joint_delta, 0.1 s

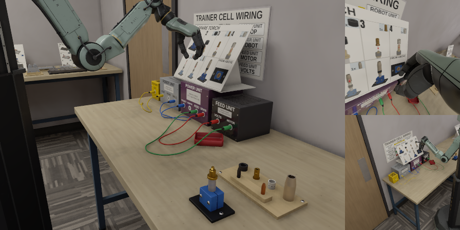R joints -51 22 109 -30 -95 54, 529 415 318, 13 23 -96, 98 -19 9, 29, tips 19 31 149, 27 80 151, 5 80 150, -16 80 146. Torso joints 831. Base. Camera 717 -723 430, -22 92 -32, 97 23 -1

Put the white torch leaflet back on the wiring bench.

R506560464535496417492t501504499i500497499m500498499r500500500 B500500500
